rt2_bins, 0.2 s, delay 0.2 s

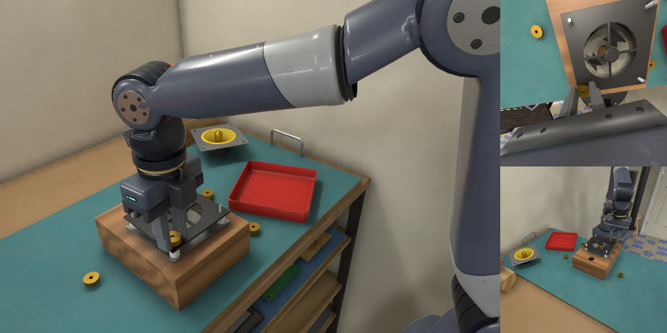R 453 223 126, 0 0 -100, 25 -97 0, 23. Camera 67 421 511, 62 -58 -53, -68 -73 0

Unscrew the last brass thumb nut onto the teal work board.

0 128 128 128 129 128 127 166
